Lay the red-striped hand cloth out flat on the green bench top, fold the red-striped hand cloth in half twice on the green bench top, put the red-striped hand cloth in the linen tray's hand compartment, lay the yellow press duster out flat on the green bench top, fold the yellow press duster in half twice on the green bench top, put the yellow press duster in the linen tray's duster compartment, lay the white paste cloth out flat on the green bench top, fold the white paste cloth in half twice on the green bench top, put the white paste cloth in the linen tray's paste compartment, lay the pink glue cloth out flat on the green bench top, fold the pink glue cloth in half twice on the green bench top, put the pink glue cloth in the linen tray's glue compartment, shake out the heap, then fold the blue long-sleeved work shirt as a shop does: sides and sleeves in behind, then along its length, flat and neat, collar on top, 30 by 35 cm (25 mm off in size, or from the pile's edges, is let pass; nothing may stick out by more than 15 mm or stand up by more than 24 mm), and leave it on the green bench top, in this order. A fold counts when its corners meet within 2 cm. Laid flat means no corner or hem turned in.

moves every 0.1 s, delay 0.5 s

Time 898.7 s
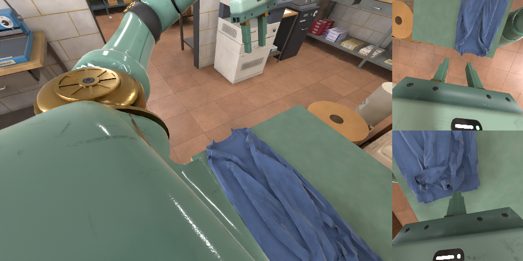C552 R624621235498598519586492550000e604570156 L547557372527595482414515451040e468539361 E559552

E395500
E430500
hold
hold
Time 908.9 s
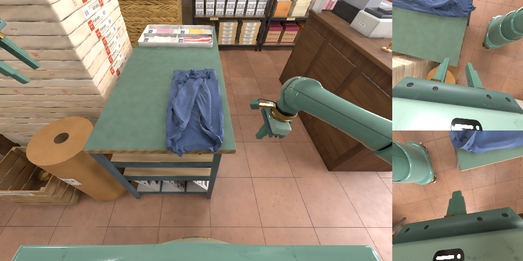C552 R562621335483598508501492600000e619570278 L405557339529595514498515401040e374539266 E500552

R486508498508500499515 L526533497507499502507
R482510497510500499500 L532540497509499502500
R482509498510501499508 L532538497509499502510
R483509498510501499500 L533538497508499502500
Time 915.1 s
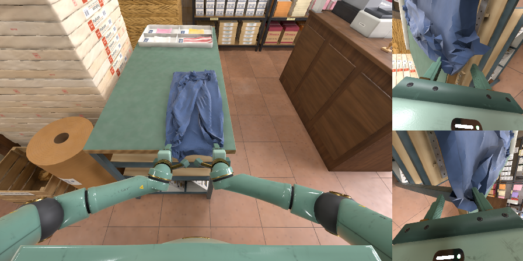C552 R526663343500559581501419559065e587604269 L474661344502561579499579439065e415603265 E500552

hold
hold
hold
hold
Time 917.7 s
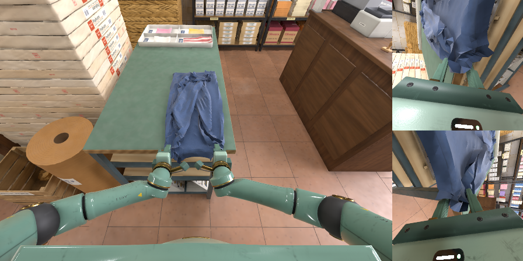C552 R527657343500548588500412548033e589604267 L474655343502551586499586449033e414604262 E500552

R500496503500500500493 L500496503500500500494
R500497504 L500497504
R500497504500500500492 L499497504500500500494
R500499503 L499500503
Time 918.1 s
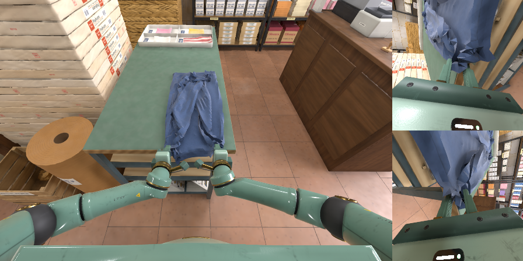C552 R527654342500548588501412548026e589604266 L474652343502550586499586450020e413604262 E500552

R500501501500500500495 L500502501500500500495
R500502499 L501502499
R500502498 L501502498
hold
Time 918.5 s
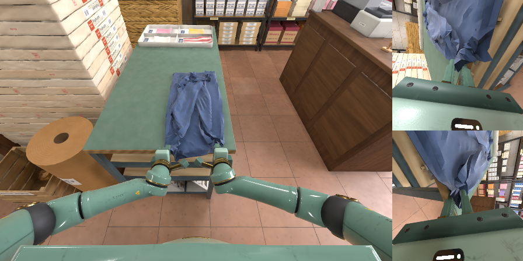C552 R527652344500548588501412548005e590604267 L474651344502551586499586450007e413603262 E500552

hold
hold
hold
hold
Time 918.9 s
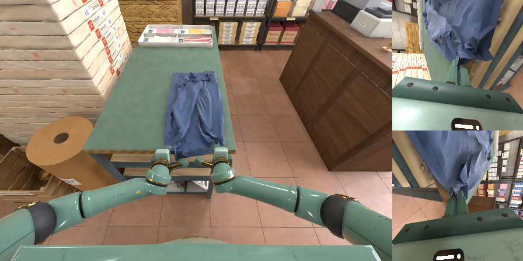C552 R527653344500548588501412548003e589604267 L474651344502550586499586450004e413603263 E500552

R500492496498500500500 L500492497498500500500
R501484493497500500500 L500485494496500500500e493495502
R501480491496500500500 L500481493495500500500
R501480491495500500500 L500481494495500501500
R500480491495500500500 L500482494495500500500
R500480492495500500500e505497502 L500481493495500500500
R500480493493500501500 L499479493493500500500
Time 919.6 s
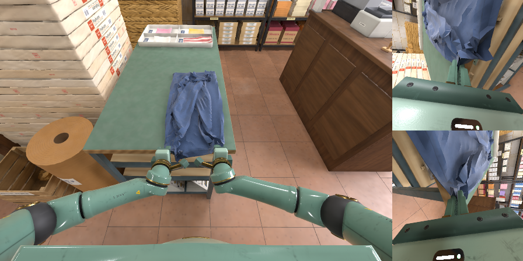C552 R527652343500549587501413549003e590604267 L474650344502551586499586449004e413603262 E500552

R500479494491499501500 L499478493491501499500
R501478495490499502500 L499478494490501498500
R502478495490499502500 L498479495490501498500
R503478495490498501500 L498478495490502499500e495491510
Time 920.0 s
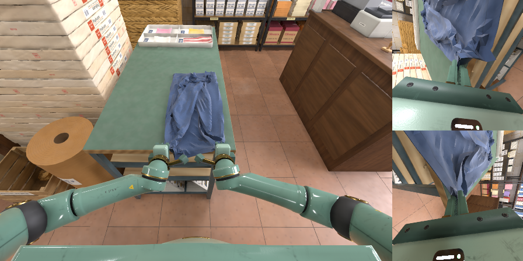C552 R527644339500554584500416554003e593603266 L474643341502557582498582443004e409601263 E500552

R502480494490498501500 L499479495490502499500
R501487496 L500487497
L500495499
L500499499499500500500
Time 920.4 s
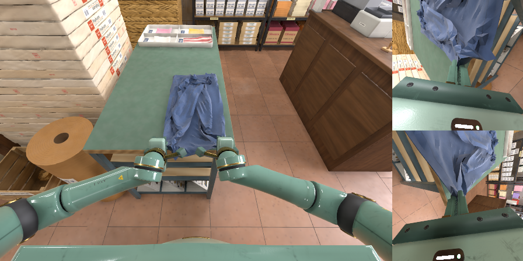C552 R527633337497565576501424566003e596601268 L474633338504568573499573432004e406599265 E500552

hold
R500500499499500500500
hold
hold
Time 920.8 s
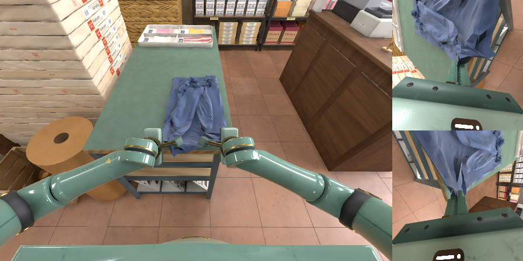C552 R528627335495573568501432573003e596600269 L473626337507575565498566425004e405596267 E500552

hold
hold
hold
L500499499
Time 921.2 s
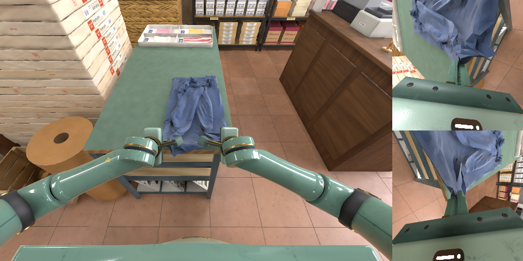C552 R528627335495573568501432573003e596600269 L473626337507576565498565424004e405596267 E500552

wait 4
R500488498497500500500 L500489497497500500500
R500478496494500501500e497496509 L499478495494500500500
R501473495492500501500 L499473495492500500500
R501473495492500500500 L500473496492500500500
R500473495492500500500 L501473496492501499500
R499473495492500500500 L500473495492500499500
R499474495492500500500 L500473494492500500500
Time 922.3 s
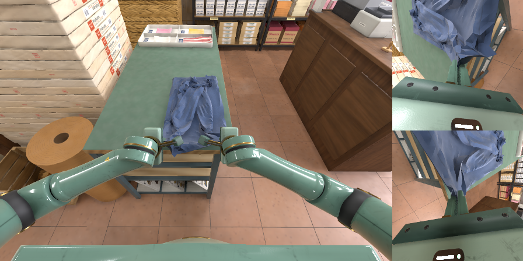C552 R528624334494575566501434575003e595599271 L473623336507577563499563422004e406596269 E500552

R500474496492500500500 L500474495492500500500
R500476498492499501500e499479523 L501475497492500500500
R499478499492499501500e508469527 L501476498492500500500
R500479499492500500500e512463528 L500478499492500500500
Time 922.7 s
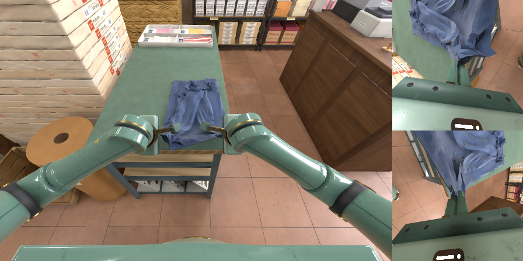C552 R528612332494582557501443582003e591597276 L473612334508584554498554416004e408593274 E500552

R500479498492500500500e513460526 L499479499492500499500
R500479498492500501500e513459523 L499479498492500499500
R500478498492500501500 L499478498493500500500
R501478498493500501500 L499478499493500500500
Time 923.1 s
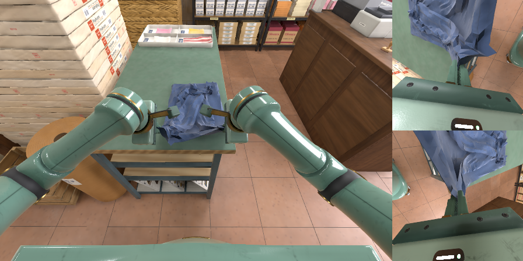C552 R528603331493587548501451587003e589593282 L474602332509589545498546411004e410588281 E500552

R500479498493500501500 L499478499492500499500
R499479498492500500500 L500479499492500499500
R499480498493500500500 L501480499493501499500
R500487499496500501500 L501487499
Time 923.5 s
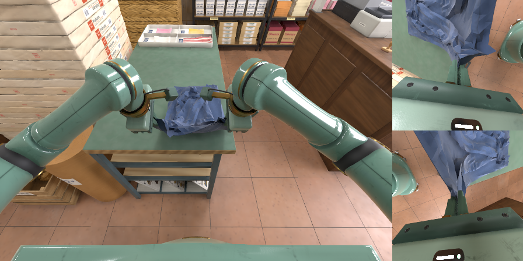C552 R528594331492592539501461592003e594577293 L473594332509593535499536407004e409578289 E500552

L501494499498500500500
L500499499
hold
hold
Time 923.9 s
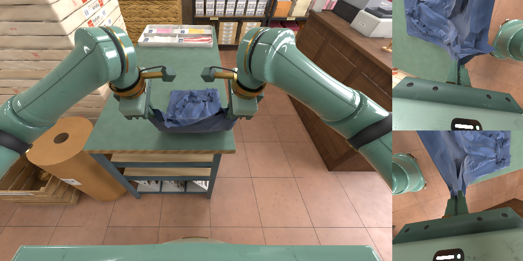C552 R528585330492595529501471596003e596564299 L473585332510596525499526403004e407565295 E500552

R500499499
hold
R499499499
hold
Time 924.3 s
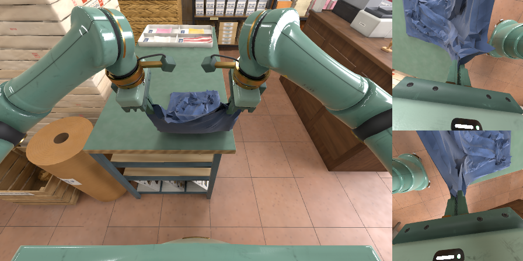C552 R528582330491596526501474597003e596560300 L473581332510597521499522402004e407561296 E500552

hold
hold
hold
hold
hold
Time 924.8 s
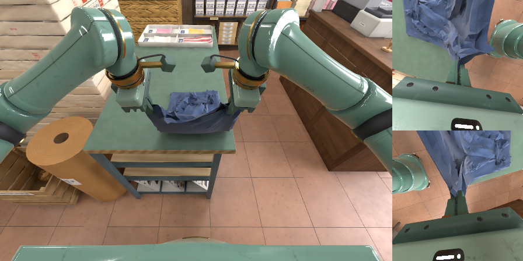C552 R527582330491596526501474597003e596560300 L473582332510597521498522402004e407561296 E500552

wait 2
B502500500
B505500500
B507500500
B510500500
B512500500
B515501500
B517501500
B519500500
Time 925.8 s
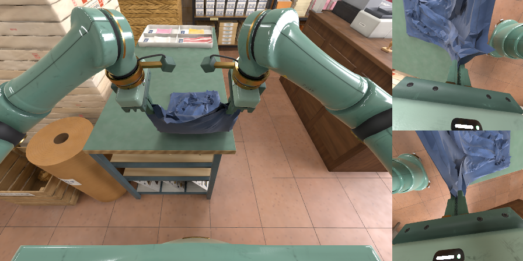C552 R527582330491596526501474597003e596560300 L473581332510597522498522402004e407561297 E500552

B521500500
B523500500
B525500500
B526500500
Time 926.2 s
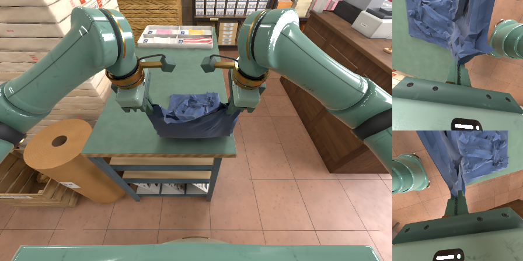C552 R527582330491596526501474597003e596560300 L473581332510597522498522402004e407561296 E500552

B527501500
B527501500
B528500500
B529500500
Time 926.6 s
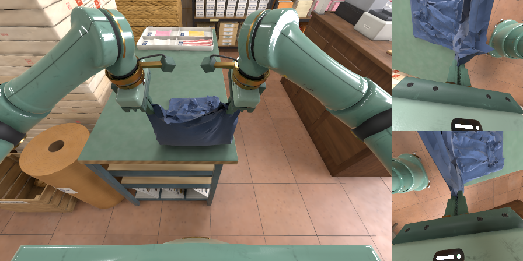C552 R527582330491596526501474597003e596560301 L473582332510597522498522402004e407561298 E500552

B528500500
B528501500
B528501500
B527500500
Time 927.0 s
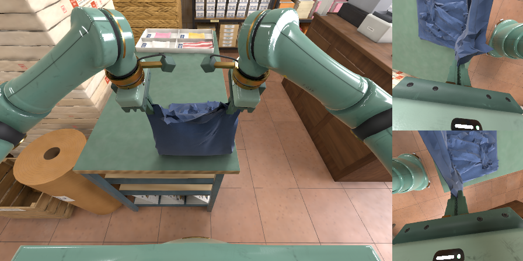C552 R527582330491596526501474597003e596560301 L473582332510597521498522402004e407561298 E500552

B526500500
B524500500
B523500500
B521500500
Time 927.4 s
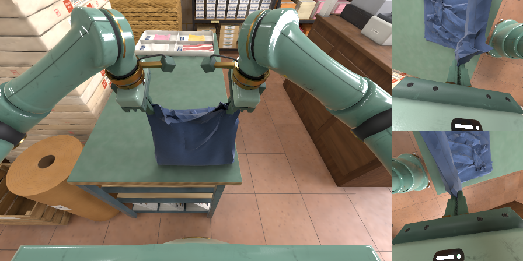C552 R527582330491596526501474597003e596560301 L473581332510597521498522402004e407561298 E500552

B519501500
B517501500
B515500500
B513500500
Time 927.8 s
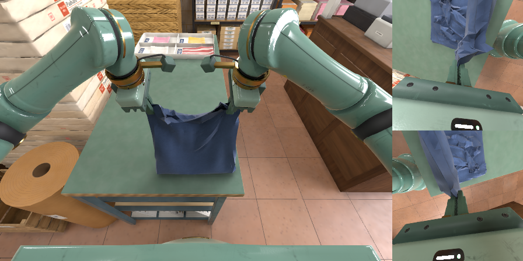C552 R527582330491596526501474597003e596560300 L473582332510597521498522402004e407561296 E500552

B510500500
B507500500
B504500500
hold
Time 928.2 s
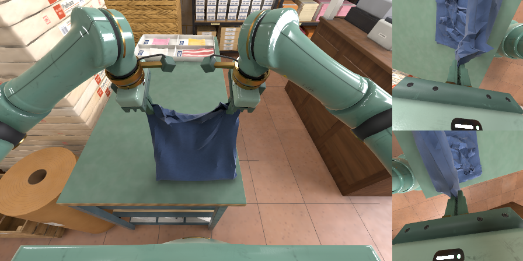C552 R527582330491596526501474597003e596560300 L473582332510597521498522402004e407561296 E500552

hold
hold
hold
hold
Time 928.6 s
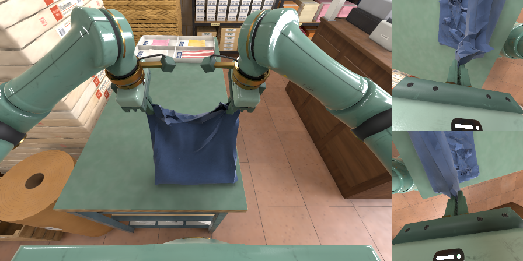C552 R527582330491596526501474597003e596560300 L473582332510597521498522402004e407561296 E500552

hold
hold
hold
hold
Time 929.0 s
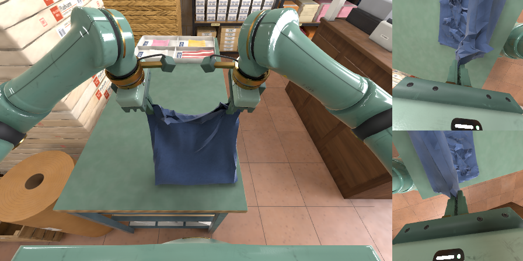C552 R527582330491596526501474597003e596560300 L473582332510597522498522402004e407561296 E500552

hold
hold
hold
hold
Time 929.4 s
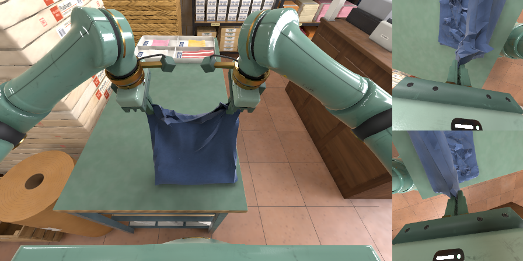C552 R527582330491596526501474597003e596560300 L473582332510597521498522402004e407561296 E500552

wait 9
R500499499e501499502 L500499499e499499502
Re501499504 Le499499504
R500499500e501500505 L500499500e499500505
R500498500e501499506 L500498500e499499506
Re501499506 Le498499506
Re502499507 Le498500507
Re501499507 Le498500507
Re501500507 Le498500507
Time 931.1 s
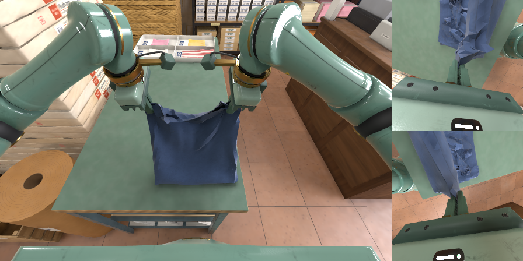C552 R527579329491596526501474597003e596558300 L473579331510597522498522402004e407559296 E500552

R500498500e501499507 Le498499507
Re501500507 Le498500507
Re501500507 Le499500507
Re501500507 Le499500507
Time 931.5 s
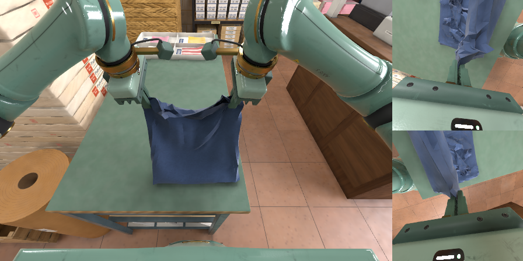C552 R527572327491596526501474597003e597551301 L473572329510597522499522402004e406552298 E500552

Re501500506 Le499501507
Re500500506 Le499501506
Re500501505 Le500501505
R500500499e500501504 Le500501504
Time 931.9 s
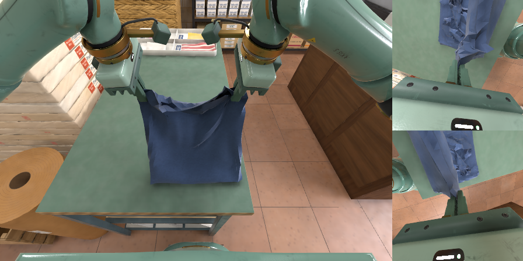C552 R527564325491596526501474597003e597543301 L473564327510597522499522402004e405544297 E500552

Re500501504 Le500501504
Re500502504 Le500502504
Re500502504 Le500502504
Re500501504 L500500500e500502504
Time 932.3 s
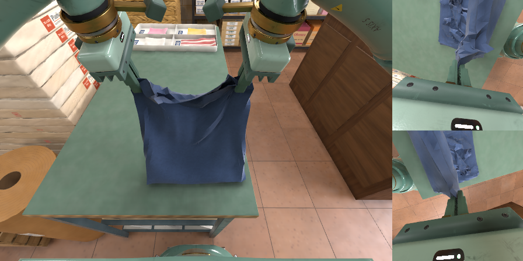C552 R527555321491596526501474597003e597534300 L473555323510597522499522402004e405535296 E500552

R500500499e500502503 Le500502503
Re500501502 L500500499e500501502
R500500499
L500501499
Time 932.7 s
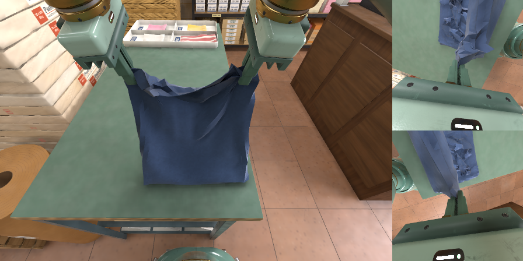C552 R527548318491596526501474597003e597528299 L473548320510597522498522402004e405529295 E500552

L500500500
hold
R500500500
hold
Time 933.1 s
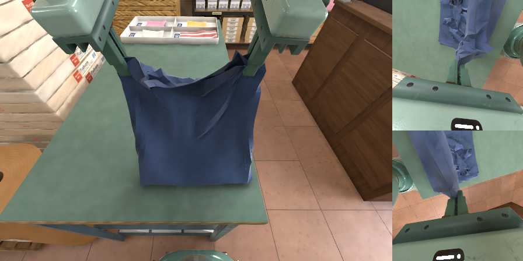C552 R527541315491596526501474597003e597521297 L473541317510597522498522402004e405522294 E500552

hold
hold
hold
R500501500 L500501500
R501508504497500500500 L499508505497500500500
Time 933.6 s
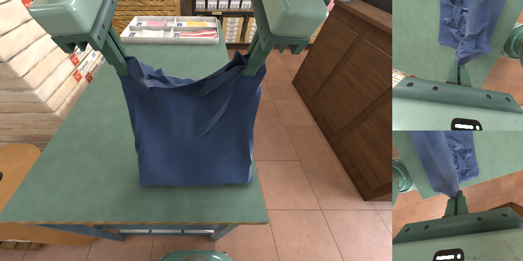C552 R527541315491596526501474597003e597521297 L473541317510597522499522402004e405523294 E500552

R501515510495500500500e502508501 L497515510495500500500e498507501
R502519514494500500500 L497519513494500500500e496507500
R502519513495500500500e502508501 L497519513495500500500
R502519511495500500500 L497518513495500500500e498507500
R502518511495500500500 L497519512495500500500
R501520512494500500500 L496520512495500500500
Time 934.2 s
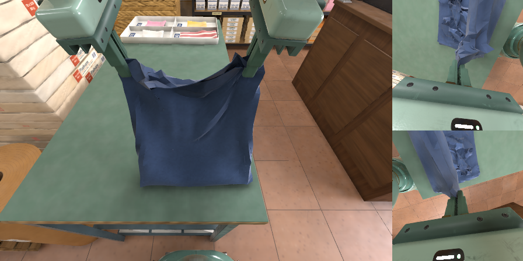C552 R528544316491597523501477597003e597523298 L473544319510598519498519402004e405524294 E500552

R501520513494500500500 L496520512494500500500
R502518512495500500500 L496519512494500500500
R502518511495500500500 L496519512495500500500
R501519510495500500500 L498520511496500501500
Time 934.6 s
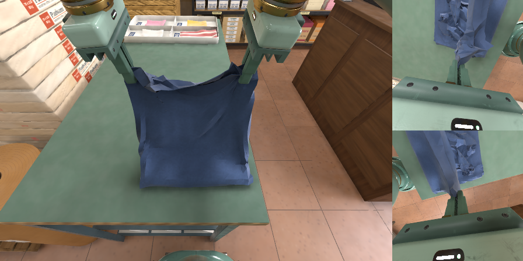C552 R528551322491598515501485599003e598526298 L472551324510599511498511401004e404526294 E500552

R500520511496500499500 L499520510496500501500
R500520511496500499500 L500520508496500501500
R500520510496500499500 L499520508496500501500
R500519510496500499500 L499519508496500501500
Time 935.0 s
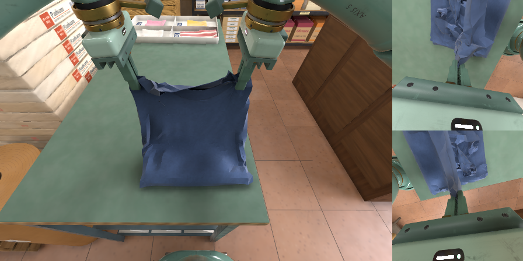C552 R529560327491599506501494600003e596532299 L470560329510599502498502400004e405532295 E500552

R500520510496500499500 L499519509495500501500
R500520511496500499500e490517502 L499520509496500501500
R501520511496500499500 L499521508496500501500
R500520511496500499500 L500520509496500501500
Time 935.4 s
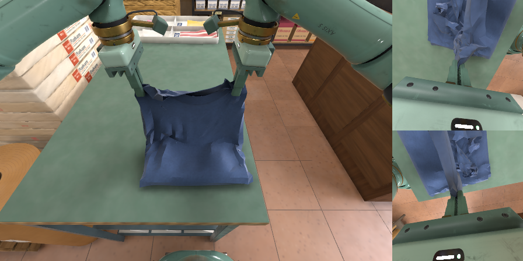C552 R529568332492600499501501600003e594538301 L470569334509600496498496400004e407538296 E500552

R500520511496500499500 L500520510496500501500
R500520511496500499500 L500520509496500501500
R501519510497500499500 L499518508496500501500
R501511506498500500500 L500511504
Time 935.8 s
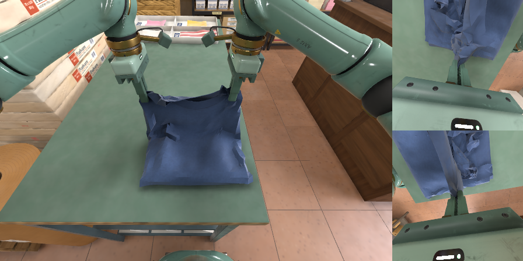C552 R529577337493599493501507600003e590544302 L469578338508599489498489401004e410543298 E500552

hold
L500499499
R500499499
hold
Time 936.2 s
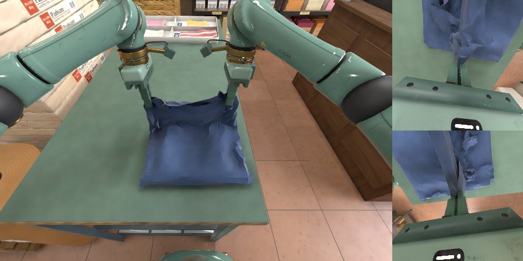C552 R529586342494599486501514599003e584549303 L469587342506598483498483402004e415547299 E500552

hold
R500499500
hold
hold
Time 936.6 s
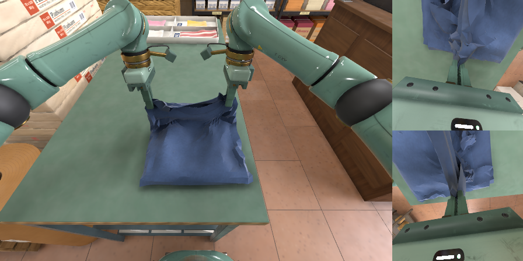C552 R529588343494599485501515599003e583551303 L469589343506598482498482402004e416549300 E500552

hold
R501489493502500500500 L500488493502500499500
R501479487504500500500 L500477486503500499500
R500474483504500501500 L499473483504500499500
R499475482503500501500 L499475484503500499500
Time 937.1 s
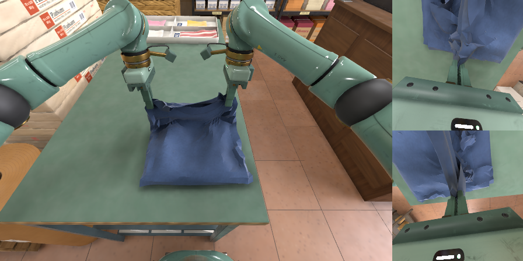C552 R529588343494599485501515599003e583551303 L469589343506598482498482402004e416549300 E500552

R500475483503500501500 L500475485503500499500
R501474483504500501500e512485497 L500475486504500499500
R500473482504500501500 L500475484504500499500
R500474482504500500500 L500475484503500499500e492487495
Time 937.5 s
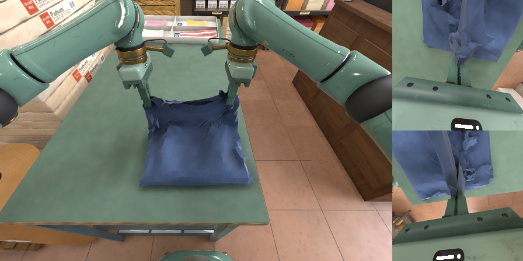C552 R529582340494599489501511599003e586549303 L469583339507599485498485401004e413546299 E500552

R500474483503500500500 L500476484503500500500
R500475484503500501500 L500476484504500500500
R500477482503500501500 L500478482504500500500
R500479479504500500500 L500480480503500500500
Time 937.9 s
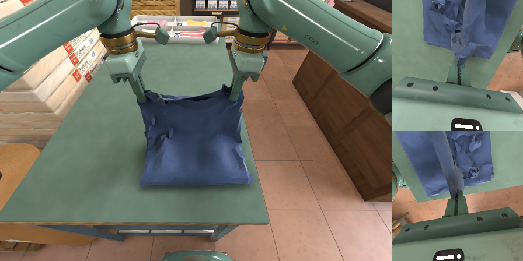C552 R529572333492600496501504600003e592542301 L469573333509599492498492400004e408540297 E500552

R500480477503500500500e507485496 L500481478503500500500
R501481477503500500500 L500481478503500500500
R501481477503500500500 L500480479503500500500
R500480477503500500500 L500479479503500500500
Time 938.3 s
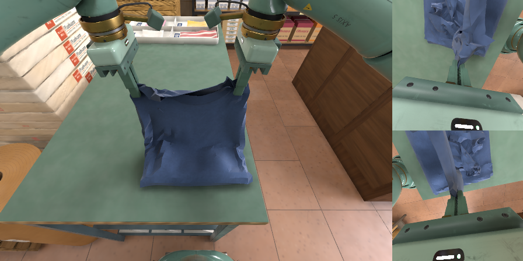C552 R529562326491600501501499600003e595535300 L469563327510600498498498400004e404534295 E500552

R500480477503500500500 L501479478503500500500
R501481477503500499500 L501480478503500500500
R501485479502500499500 L501485480502500500500
R500490481502500500500 L500489482501500500500
